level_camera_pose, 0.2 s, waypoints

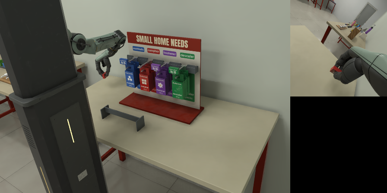R -313 647 1557, 0 100 0, -92 0 38, 8, tips 20 43 148, 31 70 150, 8 70 149, -13 51 68. Base. Camera 1522, -4 47 88, 100 9 0
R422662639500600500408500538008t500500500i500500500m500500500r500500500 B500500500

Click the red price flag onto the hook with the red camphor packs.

R422659639500600500408500538000t502521492i498489496m499490496
